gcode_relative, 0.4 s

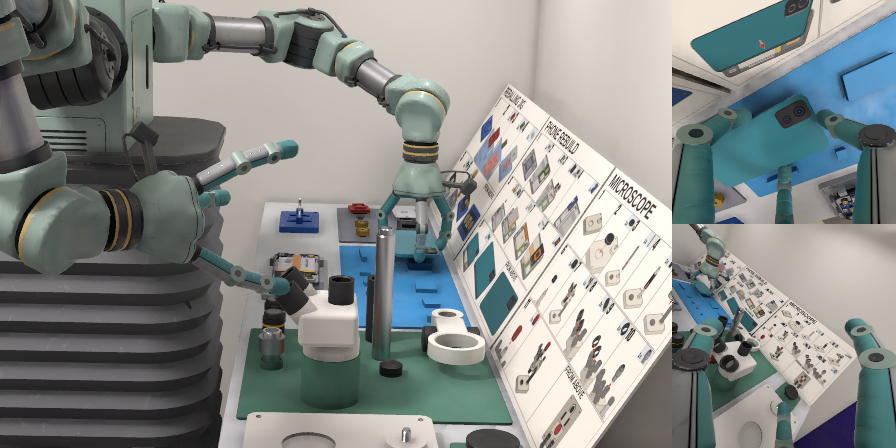R 284 -424 1028, 82 57 -7, 57 -82 3, 142, tips 0 -82 147, 71 41 147, -71 41 147. L 529 270 801, 0 0 -100, 1 -100 0, 83, tips 0 49 146, 43 -24 146, -44 -24 147. Base. Camera 322 -1565 1313, 4 97 -25, 100 -3 3

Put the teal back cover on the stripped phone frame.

T2 G91 G1 X-23.8 Y-13.8 Z15.0 A0.0 B0.0 C0.0 S68.4
